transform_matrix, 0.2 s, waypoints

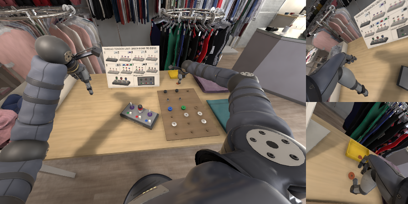R 643 -561 33, 3 -2 -100, 81 -58 4, 22, tips 17 21 106, 17 73 107, 6 43 75, -10 40 66, -21 39 59. L 609 47 237, 0 0 -100, -100 0 0, 96, tips 15 12 123, 21 -106 124, 4 -106 125, -13 -107 122, -28 -104 102. Base. Camera 120 -38 545, 59 -32 -74, -47 -88 0
right matrix: 0.579 0.814 0.029 0.643 0.815 -0.579 -0.025 -0.561 -0.003 0.038 -0.999 0.033; gripper: 0.022; thumb: 0.017 0.021 0.106; index: 0.017 0.073 0.107; middle: 0.006 0.043 0.075; ring: -0.010 0.040 0.066; little: -0.021 0.039 0.059
left matrix: 0.001 -1.000 -0.001 0.609 -1.000 -0.001 0.000 0.047 0.000 0.001 -1.000 0.237; gripper: 0.096; thumb: 0.015 0.012 0.123; index: 0.021 -0.106 0.124; middle: 0.004 -0.106 0.125; ring: -0.013 -0.107 0.122; little: -0.028 -0.104 0.102
base: 0.000 0.000 0.000

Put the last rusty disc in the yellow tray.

right matrix: 0.579 0.814 0.029 0.643 0.815 -0.579 -0.024 -0.562 -0.003 0.038 -0.999 0.018; thumb: 0.016 0.021 0.106; index: 0.017 0.073 0.108; ring: -0.010 0.040 0.065
left matrix: 0.001 -1.000 -0.001 0.609 -1.000 -0.001 0.000 0.047 0.000 0.001 -1.000 0.238
